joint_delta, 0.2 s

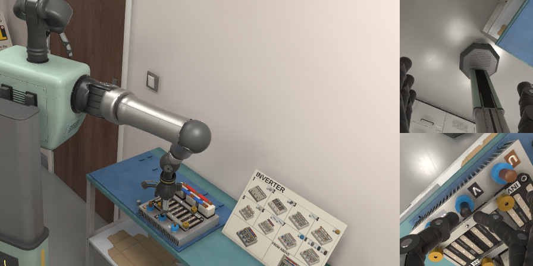R joints 71 107 -117 132 -43 -22 74, 211 -437 113, 8 5 -100, 88 47 10, 17, tips 0 -18 144, 23 80 145, 0 16 145, -23 84 143. L joints 150 37 -119 113 -84 46 -114, 438 209 547, 0 0 -100, 0 -100 0, 126, tips 0 76 145, 23 -74 147, 0 -74 147, -23 -74 147. Torso joints 921. Base. Camera -1084 -878 1239, 84 22 -49, 33 -93 14

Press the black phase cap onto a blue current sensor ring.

R501502507502492503503505t500498501i500514492m500503501r500510494 L500499500499500500500500 B500500500
